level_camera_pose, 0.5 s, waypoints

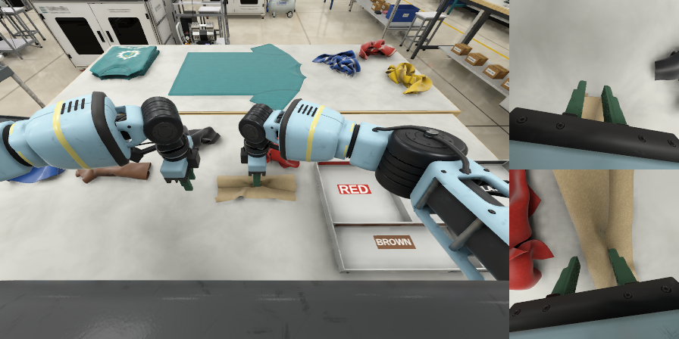R 7 510 373, 0 100 0, 0 0 -100, 48. L -180 454 312, 0 100 0, -1 0 100, 26. Base. Head 0 52. Camera 1361, 0 79 62, 100 0 0
R502627343500600500500500400048 L455613328500600500499500600026 B500500500 E500500

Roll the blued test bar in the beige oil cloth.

R502630343500600500500500400048
